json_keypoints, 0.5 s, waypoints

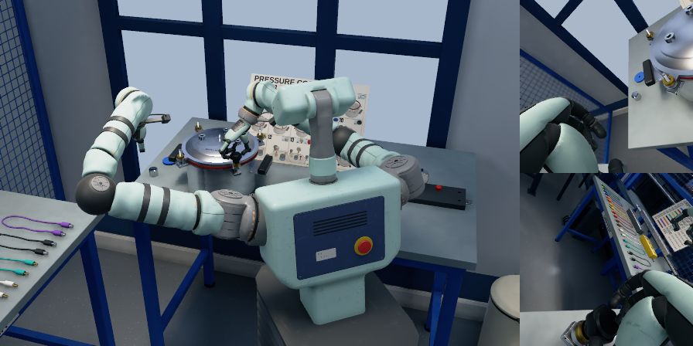R 460 106 1034, 0 0 -100, -17 99 0, 24, tips 13 14 91, 14 65 92, 5 37 62. L 464 377 1116, 0 0 -100, -100 0 0, 18, tips 14 -18 91, 14 -60 92, 5 -37 63. Base. Camera -1033 530 1924, 81 -27 -52, -32 -95 -1
{"right": {"points": [460.0, 106.4, 1153.7, 463.4, 84.4, 1033.8, 456.0, 127.6, 1033.6], "thumb": [13.5, 14.2, 90.7], "index": [13.7, 64.6, 91.5], "middle": [5.0, 36.6, 61.8]}, "left": {"points": [463.9, 377.4, 1236.0, 445.5, 377.4, 1115.9, 483.0, 377.4, 1116.1], "thumb": [13.9, -18.3, 90.6], "index": [13.8, -60.0, 92.0], "middle": [4.8, -36.7, 62.7]}, "base": [0.0, 0.0, 0.000]}

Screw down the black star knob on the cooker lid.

{"right": {"points": [460.3, 106.7, 1154.0, 475.9, 93.2, 1034.0, 444.7, 119.9, 1034.0], "thumb": [13.6, 14.4, 90.8], "index": [13.7, 59.6, 91.7], "middle": [5.0, 36.7, 62.2]}, "left": {"points": [463.7, 377.9, 1235.6, 445.5, 378.4, 1115.5, 483.0, 378.4, 1115.7], "thumb": [13.1, -18.0, 90.6], "index": [13.6, -59.9, 92.0], "middle": [4.8, -36.5, 62.3]}, "base": [0.2, -0.6, 0.001]}
